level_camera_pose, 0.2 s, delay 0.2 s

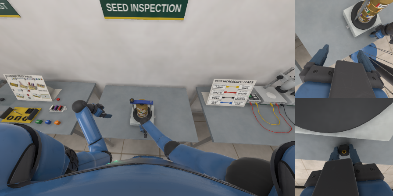R -20 973 305, 0 100 0, 97 0 23, 34. L -321 684 357, 28 91 31, 75 -1 -66, 94. Base. Camera 1756, 0 81 59, 100 0 0
R495743326500600500597500523034 L420671339528591531575499434094 B500500500

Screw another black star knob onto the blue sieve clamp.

R496732326500600500592500540000
